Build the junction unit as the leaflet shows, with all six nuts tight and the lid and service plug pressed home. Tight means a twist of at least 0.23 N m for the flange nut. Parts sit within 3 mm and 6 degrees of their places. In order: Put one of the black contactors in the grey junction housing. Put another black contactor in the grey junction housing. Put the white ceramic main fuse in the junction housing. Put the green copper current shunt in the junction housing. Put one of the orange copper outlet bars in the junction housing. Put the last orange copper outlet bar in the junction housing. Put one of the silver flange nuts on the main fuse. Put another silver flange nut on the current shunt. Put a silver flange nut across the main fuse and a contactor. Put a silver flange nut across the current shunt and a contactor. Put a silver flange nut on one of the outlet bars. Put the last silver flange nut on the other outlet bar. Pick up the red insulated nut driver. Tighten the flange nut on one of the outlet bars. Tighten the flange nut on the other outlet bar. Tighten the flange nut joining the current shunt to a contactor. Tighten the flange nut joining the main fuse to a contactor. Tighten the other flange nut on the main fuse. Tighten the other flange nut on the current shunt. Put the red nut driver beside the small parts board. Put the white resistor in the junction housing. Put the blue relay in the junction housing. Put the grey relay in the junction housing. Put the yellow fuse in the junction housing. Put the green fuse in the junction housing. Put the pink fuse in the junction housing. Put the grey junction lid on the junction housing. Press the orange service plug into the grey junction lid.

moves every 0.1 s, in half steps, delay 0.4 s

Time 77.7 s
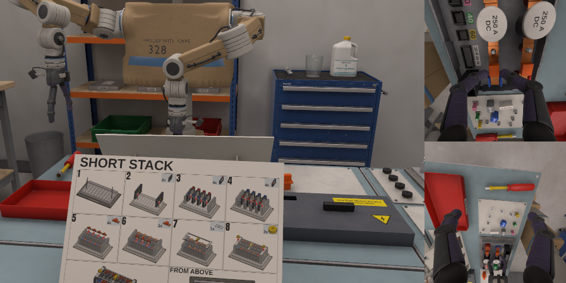C519 R374580559500600501503499600115t500434646i500565647e344488596 L471612562500600500489500401020t500517645i500480646e519516557

R458552460496472502500t500506500i500489500e511552478 L624452476t500501500
R467540470496480502500t500507500i500489500e514540480 L624454476
R480524481497486500500t500508500i500489500e512530486 L623454477e607450537
R491510492t500508500i500489500 L624452476e601450548
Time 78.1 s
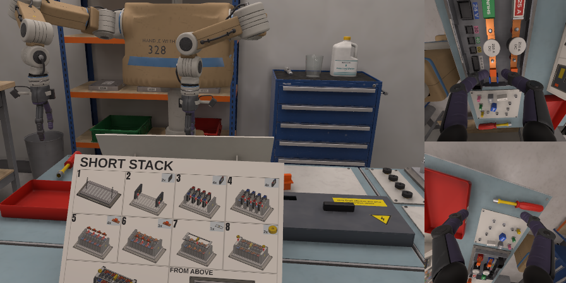C519 R362594548501600501479499598093t500443646i500553647e345500591 L487596558499600499489499401023t500520646i500480646e539501555

R499500502499498502500t500508500i500488500 L621454476e597468552
Rt500508500i500488500 L617456478
Rt500508500i500488500 L605460481
R502498501t500511500i500487500 L582470485500498497500
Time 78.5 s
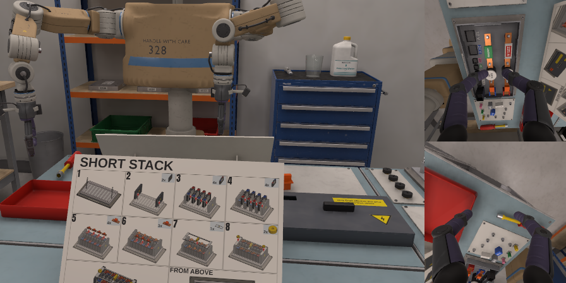C519 R356602542501600501466500594072t500451646i500540647e346506589 L513586552499600500489500401024t500520646i500480646e564492563

Rt500512500i500494500 L553480490
Rt500512500i500494500 L524488496
Rt500513499 L507494501
Rt500504499i500493498
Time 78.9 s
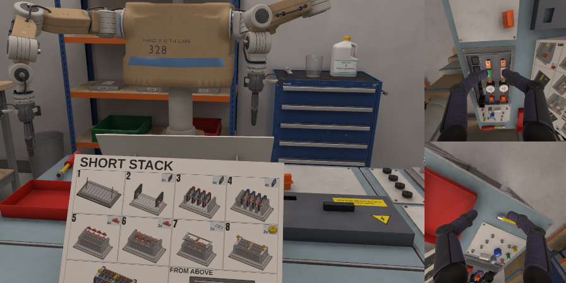C519 R356602542500600500466500594049t500461646i500527647e346506589 L537577546499600500490500401024t500520646i500480646e581489574

Rt500513496i500479492
Rt500503499i500494498
Rt500513496i500485494
Rt500498502i500511504
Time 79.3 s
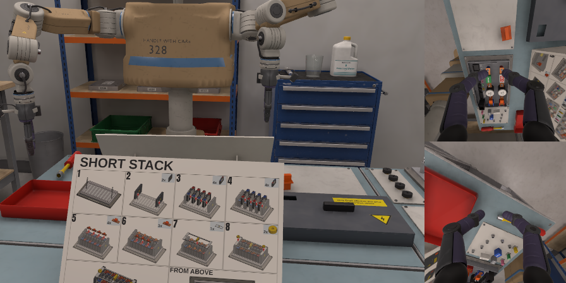C519 R356602542500600500466500594027t500476646i500520647e346506589 L542576545500600500490500400024t500520646i500480646e583489575

Rt500498502 L497498503
hold
hold
hold
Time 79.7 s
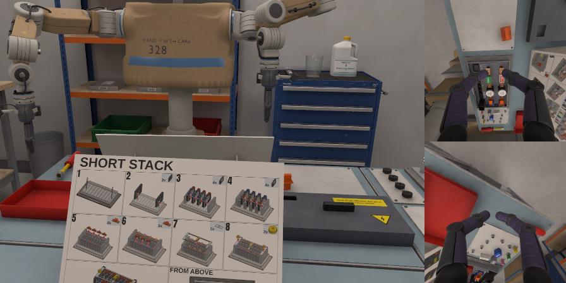C519 R356602542500600500466500594004t500485643i500506642e346506589 L542576545500600500490500400024t500520646i500480646e582489575

hold
B500506499
B499516499
B498527498
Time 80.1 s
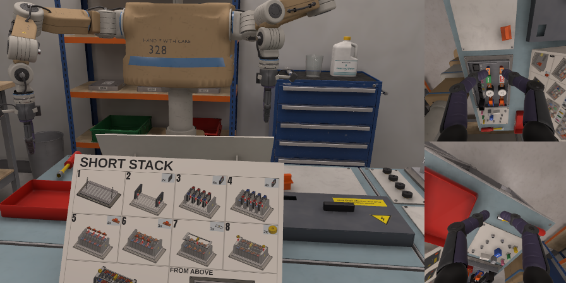C519 R356602542500600500466500594020t500481646i500518647e346506589 L541576545500600500490500400024t500520646i500480646e582489575

L512500502 B498537497
B497547496
B497554496
B497560496
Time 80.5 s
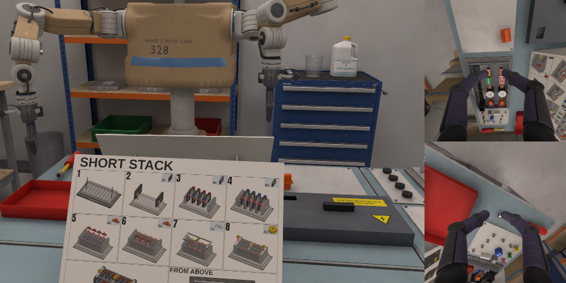C519 R361602542501600500466500594020t500481646i500518647e352506589 L547576545501600500490500401024t500520646i500480646e589489575

B496564496
B496566495
B496565495
B496560496
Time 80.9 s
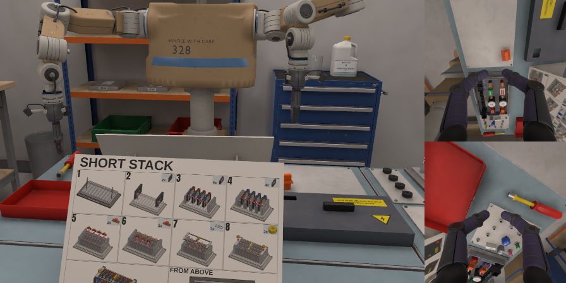C519 R383602542500600500467500594020t500481646i500518647e375506589 L569576543500600500489500401024t500520646i500480646e610489572

B496556496
B497549496
B498539497
B498529498
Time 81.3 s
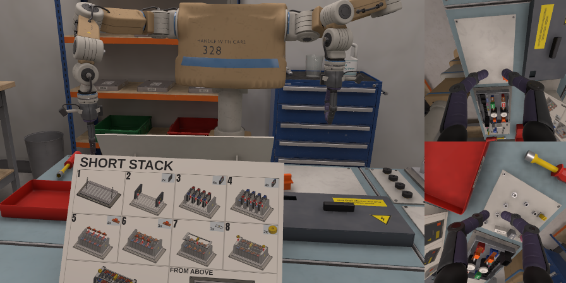C519 R410602542500600500468500595020t500481646i500518647e401506590 L596576540500600500487500401024t500520646i500480646e637489569

B499518499
hold
hold
hold
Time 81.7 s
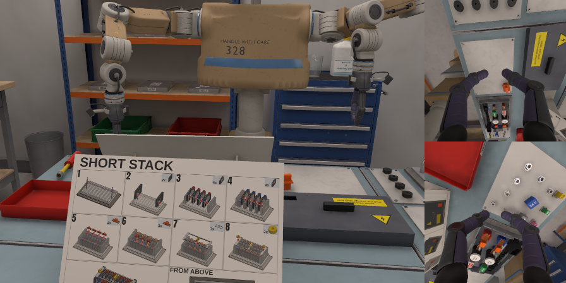C519 R427602542500600500469500595020t500481646i500518647e418506590 L612576538500600500486500401024t500520646i500480646e653489567

hold
hold
R503496503
hold
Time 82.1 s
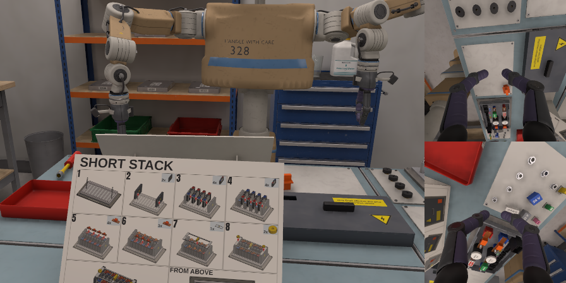C519 R427602542500600500469500595020t500481646i500518647e420506590 L613576538500600500486500401024t500520646i500480646e655489567

hold
hold
hold
R502514504
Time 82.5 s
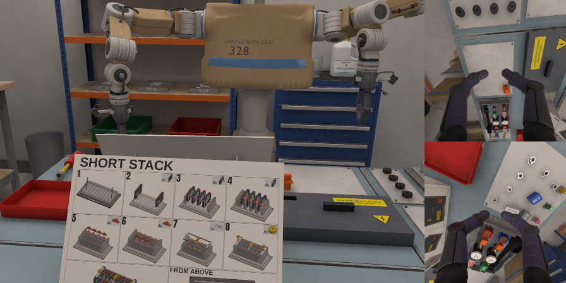C519 R428602542500600500469500595020t500481646i500518647e420506590 L614576538500600500486500401024t500520646i500480646e655489567

R503532503
R504542501
R503546503
R503546503
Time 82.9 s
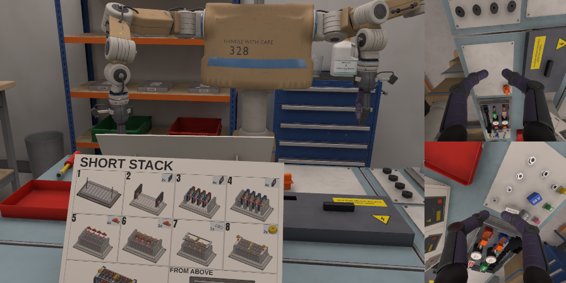C519 R428603542500600500469500595020t500481646i500518647e420507589 L613576538500600500486500401024t500520646i500480646e655489567

R503540503
R503530503
R503520503
R503512503499500502500
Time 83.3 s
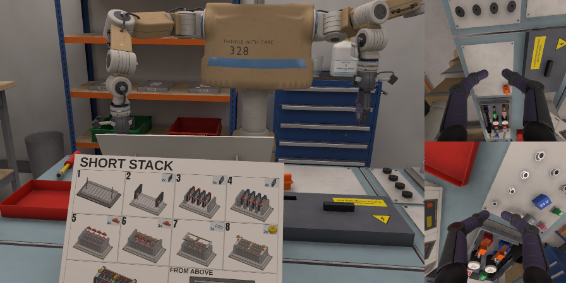C519 R428614542500600501469499595020t500481646i500518647e422513587 L613576538500600500486500401024t500520646i500480646e655489567

R503506503
R500504503
R500502503
hold
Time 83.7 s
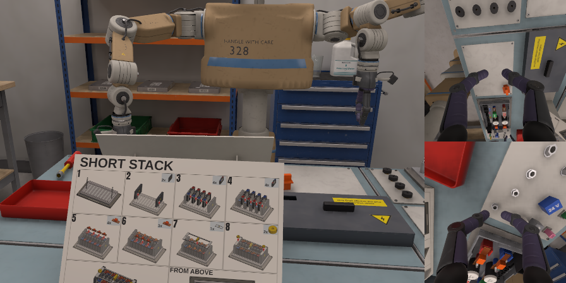C519 R429619542500600500469500595020t500481646i500518647e423516586 L613576538500600500486500401024t500520646i500480646e655489567

hold
hold
hold
hold
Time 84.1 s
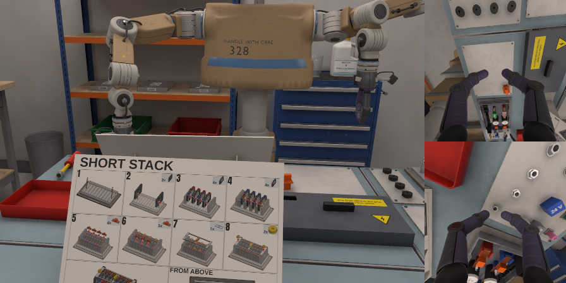C519 R429620542500600500469500595020t500481646i500518647e424517586 L613576538500600500486500401024t500520646i500480646e655489567

R503496503
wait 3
R502512504500490500500
R505526504500482500500
R503532503500484500500
R502530501498490499500
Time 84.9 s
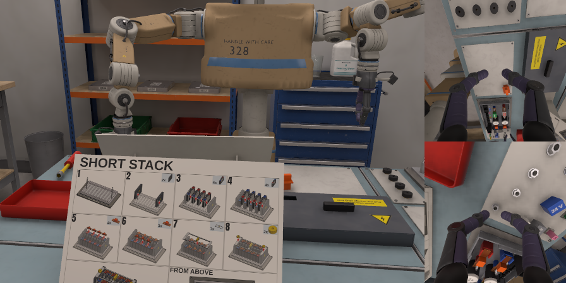C519 R429620542500600500469500595020t500481646i500518647e424517586 L613576538500600500486500401024t500520646i500480646e655489567

R500518503
hold
R500498503499500502500
hold
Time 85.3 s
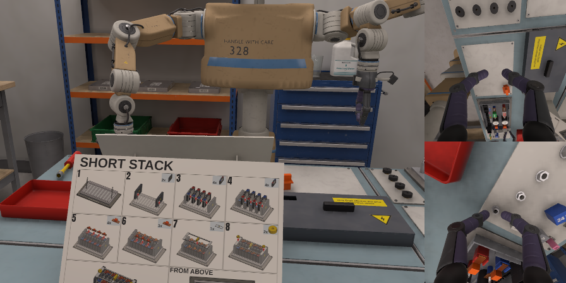C519 R430626542500600501460499592020t500481646i500518647e425520585 L613576538500600500486500401024t500520646i500480646e655489567

hold
Rt500505500i500495500
hold
R500498503t500505500i500495500
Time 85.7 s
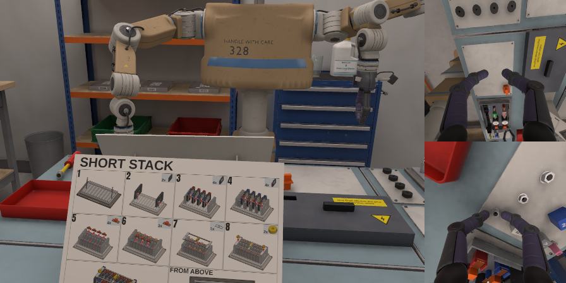C519 R430628542500600500459500591020t500481646i500518647e426522585 L613576538500600500486500401024t500520646i500480646e655489567

Rt500505500i500495500
Rt500501499i500497499
R500494503t500504498i500493497
R502474504t500507497i500488495
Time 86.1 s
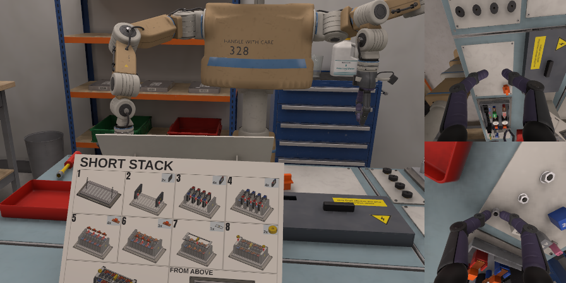C519 R430628542500600500459500591012t500486646i500514647e426522585 L613576538500600500486500401024t500520646i500480646e655489567

R503450503t500508497i500488495
R516424503t500508497
R537412502t500508497i500488495
R576438503
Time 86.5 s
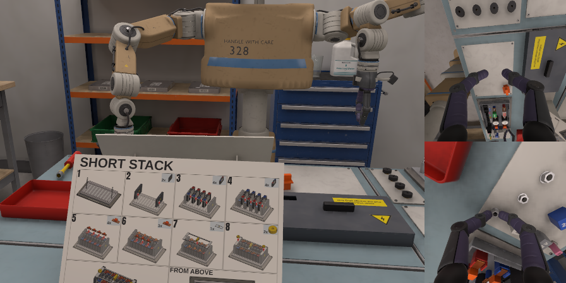C519 R430626542500600500459500591009t500487646i500512646e425520585 L613576538500600500486500401024t500520646i500480646e655489567

R614468501503498500500
R632490501e561500452
R639496502501498498500e571500450
R636498502500498500500
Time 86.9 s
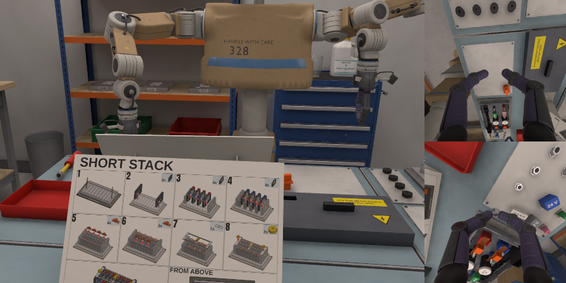C519 R438611542500600499459501591008t500487645i500512646e423511586 L613576538500600500486500401024t500520646i500480646e655489567

R635498503500496500500
R634498502
R631498502501498498500
R632496501500498497500
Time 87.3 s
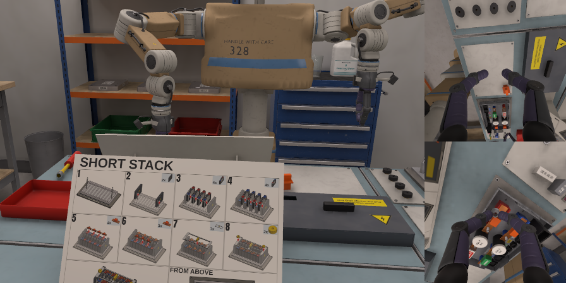C519 R467610541499600500457500590008t500487645i500512646e437511576 L614576538500600500486500401024t500520646i500480646e655489567

R632496501498498499500
R621498502498498499500
R607500503
R568512502498498499500
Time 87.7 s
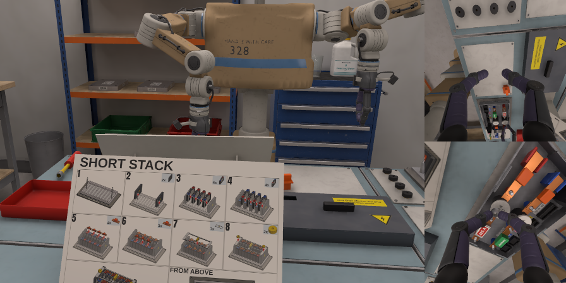C519 R496610541500600500456500590008t500487645i500512646e458514568 L614576538500600500486500401024t500520646i500480646e655489567

R536522501
R510516501
hold
R497498503
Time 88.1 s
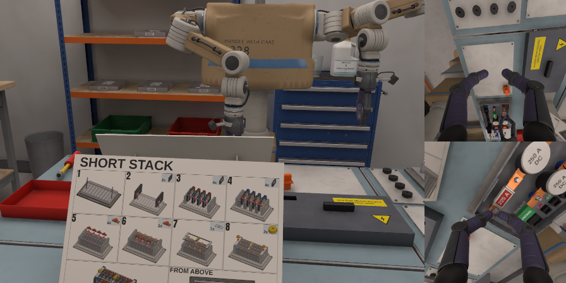C519 R519612541500600500455500589008t500487645i500512646e479517567 L614576538500600500486500401024t500520646i500480646e655489567

hold
hold
hold
hold
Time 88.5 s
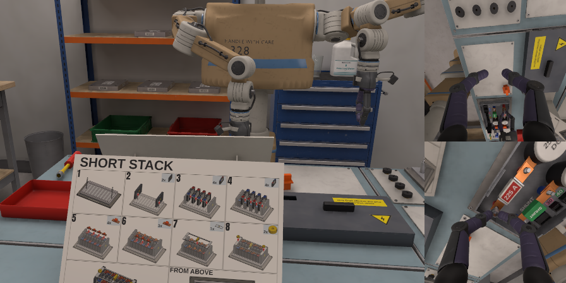C519 R520614540500600500454500589008t500487645i500512646e481519568 L614576538500600500486500401024t500520646i500480646e655489567

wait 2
R498498506
R496500507
R496504507
R498506506
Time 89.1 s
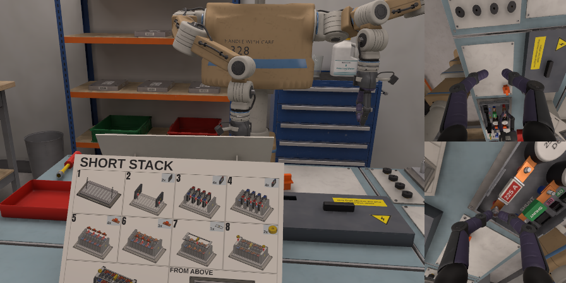C519 R520614540500600500454500589008t500487645i500512646e481519568 L614576538500600500486500401024t500520646i500480646e655489567

R497506503
R499506502
R497504503
R497502503
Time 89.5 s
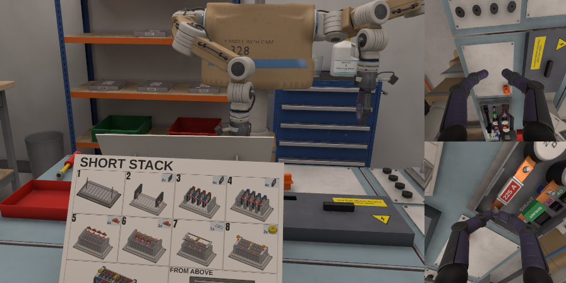C519 R520615541500600500454500589008t500487645i500512646e481520568 L614576538500600500486500401024t500520646i500480646e655489567

R497500503
hold
hold
hold
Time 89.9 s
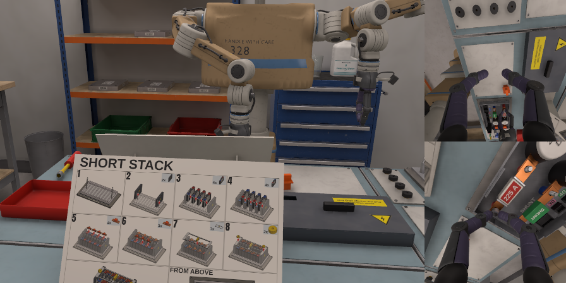C519 R520617541500600500454500589008t500487645i500512646e481521568 L614576538500600500486500401024t500520646i500480646e655489567

hold
R496498505
hold
hold
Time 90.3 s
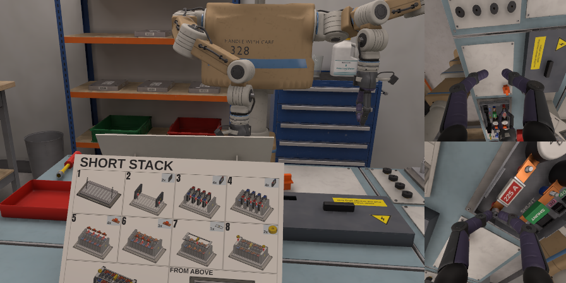C519 R520617541500600500454500589008t500487645i500512646e481521568 L614576538500600500486500401024t500520646i500480646e655489567

hold
R497496503500538500500
R497496503500578500500
R497498503500598500500
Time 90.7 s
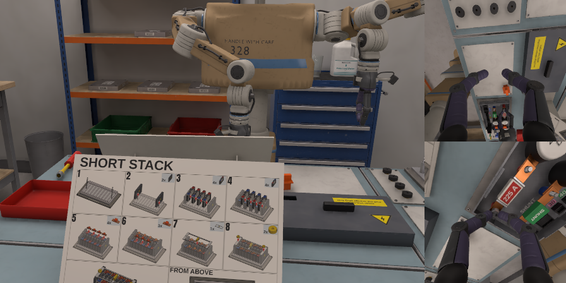C519 R520617541500600500454500589008t500487646i500512646e481521568 L614576538500600500486500401024t500520646i500480646e655489567

R497498503500606500500
R497498503500606500500
R497498503500600500500
R498498506500560500500
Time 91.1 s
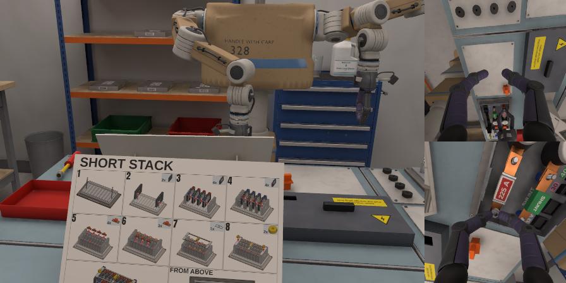C519 R520617541500600500500500600008t500487646i500512646e480524568 L614576538500600500486500401024t500520646i500480646e655489567

R498498506500522500500
hold
hold
Rt500506498i500491497
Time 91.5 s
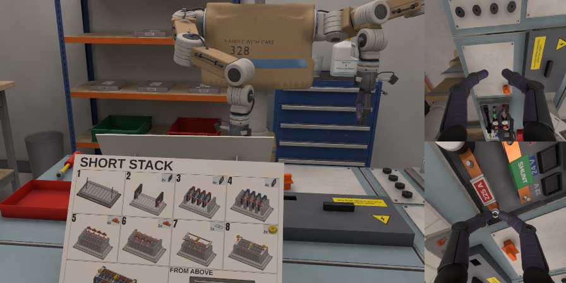C519 R520617541500600500561500579008t500487646i500512646e480528569 L614576538500600500486500401024t500520646i500480646e655489567

Rt500502499i500497499
Rt500499500i500501500
R497496503t500497500i500503500
Rt500496500i500504500
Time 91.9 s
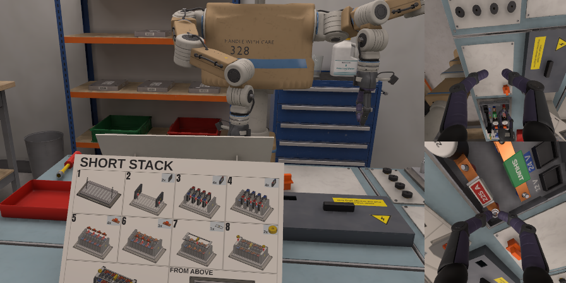C519 R520617541500600500563500577008t500487646i500512646e480528569 L614576538500600500486500401024t500520646i500480646e655489567

Rt500497500
hold
Rt500499500i500502500
hold
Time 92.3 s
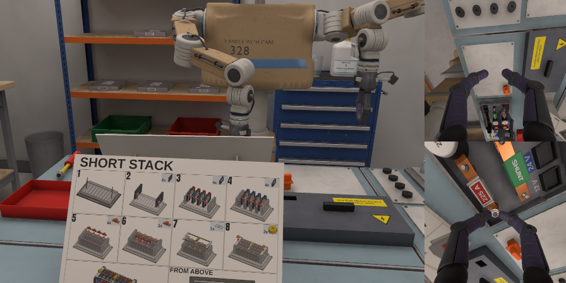C519 R520617541500600500563500578014t500484646i500515646e480528569 L614576538500600500486500401024t500520646i500480646e655489567

Rt500499500
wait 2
R495476503t500499500i500501500e497474495
R483454504500496500500e479454491
R448454506500488500500e446448489
R409466510500480500500e414444494
R378482513503474500500e395456504
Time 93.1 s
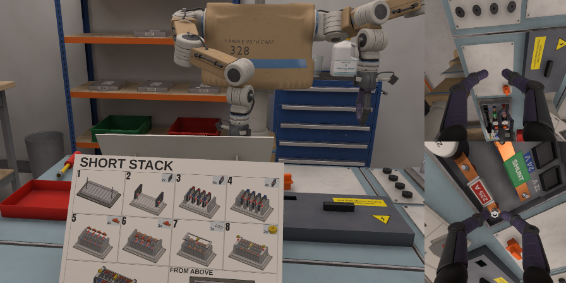C519 R520617541500600500563500578020t500482646i500518646e479526569 L614576538500600500486500401024t500520646i500480646e655489567

R365492515503470500500e388474516
R366498514501468498500e391486524
R364498514500468500500e395482535
R368498515502470501500e410486537
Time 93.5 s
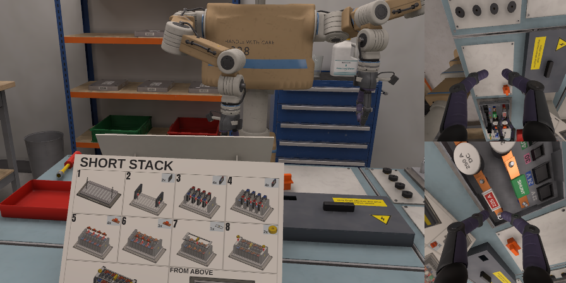C519 R506608542500600499554501584021t500481646i500518646e462515568 L614576538500600500486500401024t500520646i500480646e655489567

R369496513502470501500e414494543
R368498512500470500500
R368498512500468500500
R365498512500468500500
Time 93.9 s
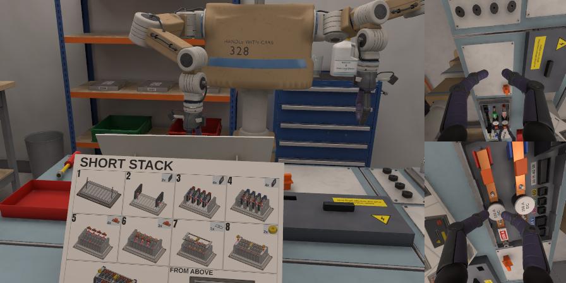C519 R481608544500600500536500593021t500481646i500518646e443512573 L614576538500600500486500401024t500520646i500480646e655489567

R365498512499468502500
R368500512499470502500
R379506511500472503500
R413526508500478503500
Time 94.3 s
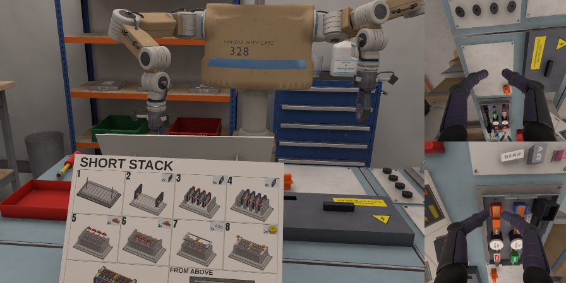C519 R449608547501600500510500599021t500481646i500518646e422510588 L613576538500600500486500401024t500520646i500480646e655489567

R448544506499486502500
R479542503
R495532503499498502500
R502520501
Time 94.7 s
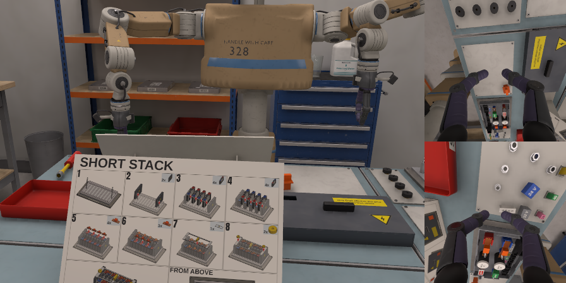C519 R421610550500600500489500599021t500481646i500518646e415511595 L613576538500600500486500401024t500520646i500480646e655489567

R502510501
hold
R502500504
hold
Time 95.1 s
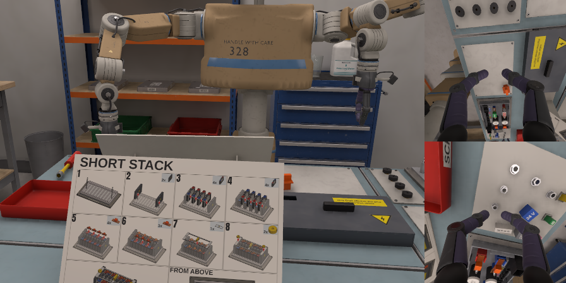C519 R417619550500600500485500599021t500481646i500519646e416516594 L613576538500600500486500401024t500520646i500480646e655489567

R502498501 L500498503
hold
hold
hold
